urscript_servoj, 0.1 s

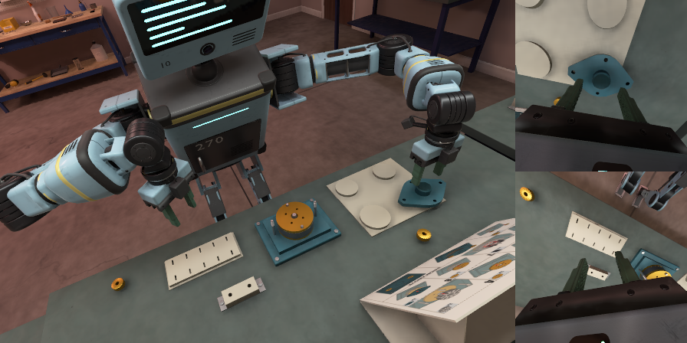R joints 128 46 -77 124 -73 103 -138, 392 -183 193, 0 0 -100, -62 78 0, 50. L joints 131 67 -103 93 95 -89 25, 512 445 88, 0 0 -100, 0 100 0, 64. Torso joints 385. Base. Camera 883 -104 676, -72 18 -67, 37 91 -16
servoj([2.2379, 0.8068, -1.3392, 2.1638, -1.2690, 1.7926, -2.4049]) # right
rq_move(139) # right
servoj([2.2805, 1.1743, -1.7905, 1.6201, 1.6506, -1.5447, 0.4351]) # left
rq_move(107) # left
set_torso([0.385])
set_base([0.000, 0.000, 0.0000])

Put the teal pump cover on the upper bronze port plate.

servoj([2.2765, 1.1745, -1.7911, 1.6204, 1.6489, -1.5404, 0.4353]) # left
rq_move(100) # left
